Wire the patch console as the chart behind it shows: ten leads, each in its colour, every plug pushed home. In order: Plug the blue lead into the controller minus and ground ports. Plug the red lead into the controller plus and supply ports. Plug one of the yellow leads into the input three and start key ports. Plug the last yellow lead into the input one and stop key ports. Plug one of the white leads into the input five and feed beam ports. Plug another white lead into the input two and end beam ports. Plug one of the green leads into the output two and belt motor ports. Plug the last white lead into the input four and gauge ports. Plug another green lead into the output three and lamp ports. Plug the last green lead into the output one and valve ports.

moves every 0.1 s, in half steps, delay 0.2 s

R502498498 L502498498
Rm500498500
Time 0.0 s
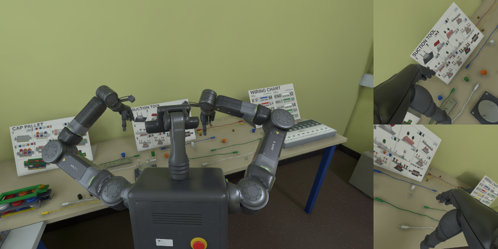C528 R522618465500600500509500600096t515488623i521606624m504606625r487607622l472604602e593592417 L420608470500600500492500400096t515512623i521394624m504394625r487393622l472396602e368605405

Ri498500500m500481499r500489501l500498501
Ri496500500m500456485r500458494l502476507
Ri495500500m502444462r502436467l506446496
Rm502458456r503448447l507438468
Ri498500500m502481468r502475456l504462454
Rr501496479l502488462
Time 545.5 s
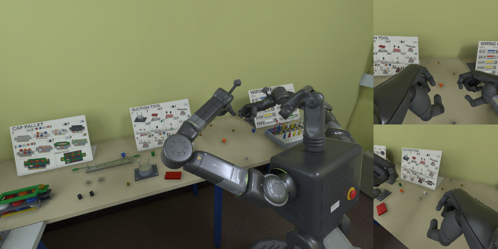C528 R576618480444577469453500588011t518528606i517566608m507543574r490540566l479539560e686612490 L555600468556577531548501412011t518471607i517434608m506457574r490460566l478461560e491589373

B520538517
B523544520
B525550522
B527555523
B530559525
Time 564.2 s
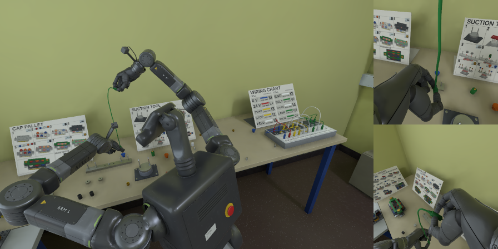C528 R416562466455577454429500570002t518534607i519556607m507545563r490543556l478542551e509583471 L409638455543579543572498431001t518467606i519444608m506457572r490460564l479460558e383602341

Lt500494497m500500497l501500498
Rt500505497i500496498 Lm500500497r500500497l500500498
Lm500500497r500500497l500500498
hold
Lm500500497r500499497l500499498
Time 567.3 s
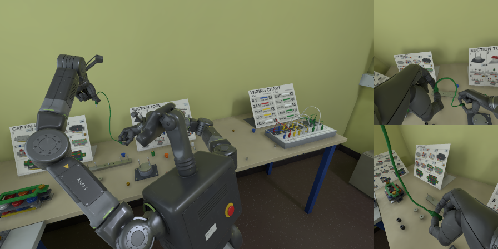C528 R409632456449567446428501569001t518534606i519556608m507545563r490543556l478542551e523629486 L399567446522595523572500430002t519466607i519444609m506455563r490457556l478458551e408567354

L500498496
hold
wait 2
Rt500503499i500497498
Rt500501500i500499500
Rt500499500i500501500
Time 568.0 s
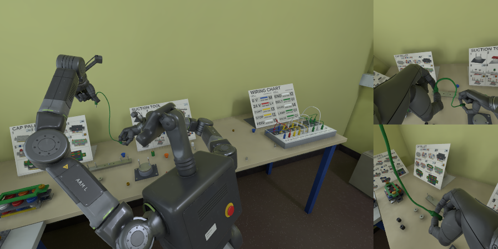C528 R409632456449567446428501569001t518534606i519556608m507545563r490543556l478542551e523629486 L399567446522595523572500430002t519466607i519444609m506455563r490457556l478458551e408567353

Rt500498500i500501500
Rt500497500i500502499
Rt500497500i500502500
Rt500494500i499508500m500499503r500499502l500499501
Rt499491500i498511500m500499506r501497503l501497503
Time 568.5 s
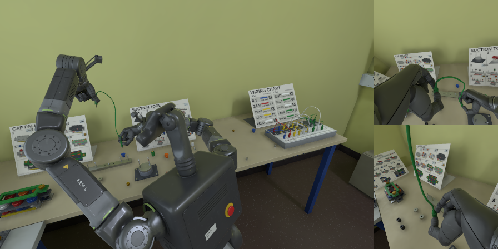C528 R409632456449567446428501569004t518532606i518558608m507545563r490543556l478542551e523629486 L399567446522595523572500430002t519466607i519444609m506455563r490457556l478458551e408567353

Rt499494500r500498506l500499504
Rm500500506r500499504l501499503
Ri500502500m499500505r500500503l500501504
Rm499499505r500500502l501499504
Rr500500502l501499504
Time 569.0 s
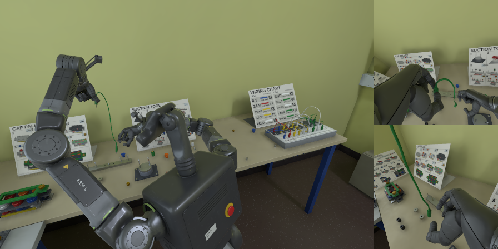C528 R409632456449567446428501569018t517524606i517570608m507544569r490540561l478540555e523629486 L399567446522595523572500430002t519466607i519444609m506455563r490457556l478458551e408567353

Rr500500502 Lt499496498i501506496
Rr500500502
R502502500r500500502
R504510504502500500500r500500502
R506518506
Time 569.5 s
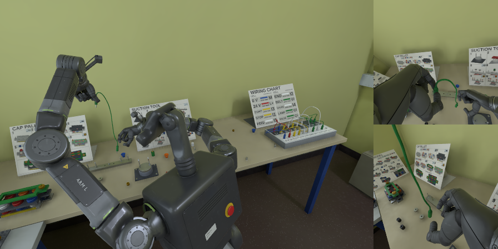C528 R409632456449567446428501569018t517524606i517570608m506543574r490540564l479539559e523629486 L399567446522595523572500430002t518466607i518444609m506455563r490457556l478458551e408567353

R508522506
R508526504502500498500
R506524504
R502514500
hold
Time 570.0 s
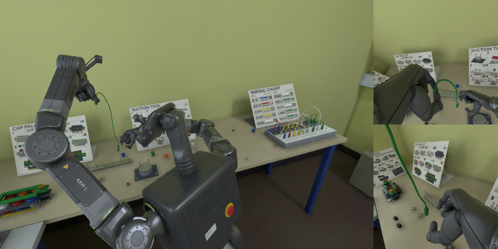C528 R410637458450568447428501569018t517524606i517570608m506543574r490540566l479539560e525631486 L399567446522595523572500430002t518466607i518444608m506455563r490457556l478458551e408567353

hold
R502498498
hold
hold
R494494496496502504500
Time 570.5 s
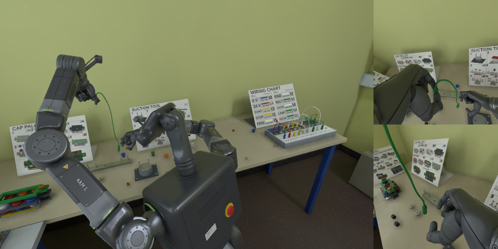C528 R411640458450569447428501569018t517524606i517570608m506543574r490540566l479539560e525632486 L399567446522595523572500430002t518466607i518444608m506455563r490457556l478458551e408567353

R486492494494502508500
R482492488494502506500
R482492486496502504500
R484490482
R484490480
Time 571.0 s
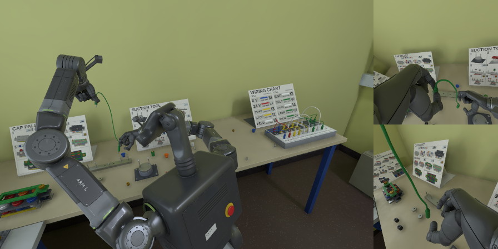C528 R408639457447565445428501570018t517524606i517570608m506543574r490540566l479539560e524633486 L399567446522595523572500430002t518466607i518444608m506455563r490457556l478458551e408567353

hold
hold
hold
R500498496t500503500i500497500
Rt501505500i501495500
R498496496
